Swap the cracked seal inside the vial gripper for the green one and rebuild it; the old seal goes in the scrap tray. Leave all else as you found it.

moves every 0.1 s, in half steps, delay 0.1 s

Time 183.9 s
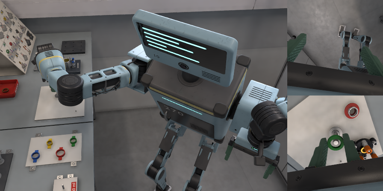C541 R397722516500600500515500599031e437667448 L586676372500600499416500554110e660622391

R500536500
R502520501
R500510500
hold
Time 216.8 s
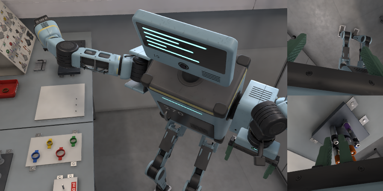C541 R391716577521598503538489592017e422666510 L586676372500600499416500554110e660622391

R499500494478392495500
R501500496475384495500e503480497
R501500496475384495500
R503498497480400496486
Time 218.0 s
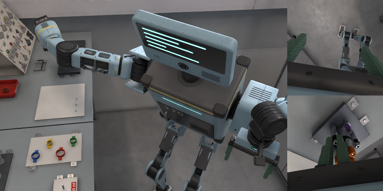C541 R391716577521598503538489592014e422666509 L586676372500600499416500554110e661622391

R499500494477392497500
R501500496475384495500e501478498
R501500496475384495500
R501498496480400496487
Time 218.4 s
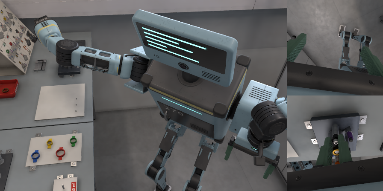C541 R391716576521598503462505593014e422664509 L586676372500600499416500554110e660622391

R500500500497480500500
R499500502514566501500
R499500502523608503500
R499500504525616505500
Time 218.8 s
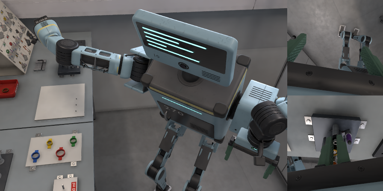C541 R391716576521598503466504594009e422663508 L586676372500600499416500554110e660621391

R502500504523616506500
R502500504520600504515
R500500500504520501505
R500502497487434497500
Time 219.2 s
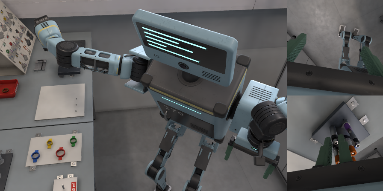C541 R391716576521598503538489592021e422666510 L586676372500600499416500554110e661621391

R500502497478392495500
R501500496475384495500
R501498496475384495500
R503498497480400496487
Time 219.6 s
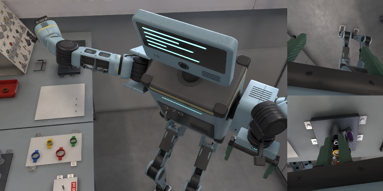C541 R391717576521598503462505593014e422664509 L586676372500600499416500554110e660621391

R500500500496480499500
R500500500514568501500e500502503
R500502503523608503500
R500500503525616505500
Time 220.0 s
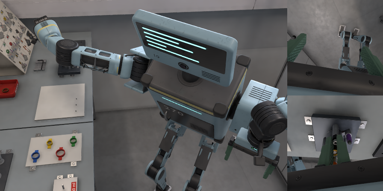C541 R391716576521598503466504594009e422663509 L586676372500600499416500554110e660622391

R502500504525618505500
R502500504520600504514
R502500501504520501505
R500500497487432497500
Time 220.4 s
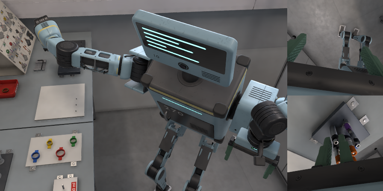C541 R391716576521598502538490592022e422666510 L586676372500600499416500554110e661622391

R500502497478392495500
R498500496475384495500
R501498496475384495500
R503498497480400496486
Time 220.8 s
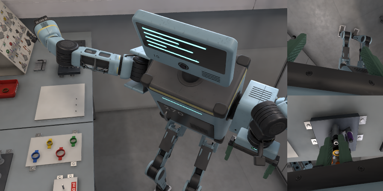C541 R391716576521598503462505592014e422664509 L586676372500600499416500554110e660622391

R501500498496480499500
R500502500513568503500
R500502503522610505500
R500502503525618505500
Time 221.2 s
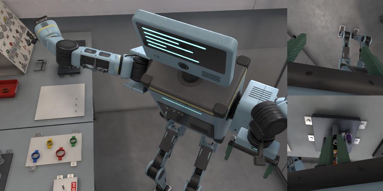C541 R391716576520598503466504594009e422664508 L586676372500600499416500554110e660622391

R500500503525618505500e499506504
R502500504520604504514
R502500501506526499505
R498500499490442497500
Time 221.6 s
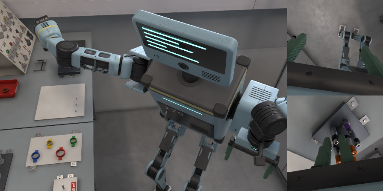C541 R391716576520598502539490591022e422666509 L586676372500600499416500554110e660622391

R500502497480402496500
R501500496477394497500
R501498496477394497500
R501498496480402496500
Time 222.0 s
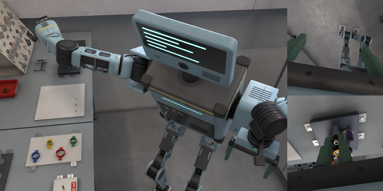C541 R391717576520598503470504595014e422664509 L586676372500600499416500554110e660622391

R500500497488438498500
R500500500
hold
hold
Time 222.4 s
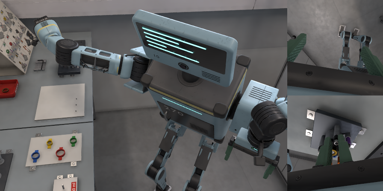C541 R391716575520598503437510577014e422663508 L586676372500600499416500554110e660622391

R499500504509544502486
R499502507519588502500
R501502506522604502500
R501502506520606504500
